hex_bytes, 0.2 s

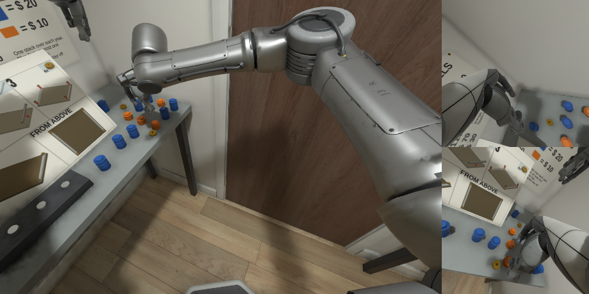R -255 373 512, 0 100 0, -78 0 62, 21, tips 15 24 122, 17 77 124, 7 47 80, -11 43 72. L -423 217 672, -1 100 0, 37 0 -93, 21, tips 15 -25 122, 17 -77 123, 7 -47 80, -11 -44 71. Base. Camera 1274, 0 74 67, 100 0 0

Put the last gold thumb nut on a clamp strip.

7EA7D394B800800800CAE80080080080080080080080080080080080081D808A2F800800800CBF800800800800800800800800800800800800800800800
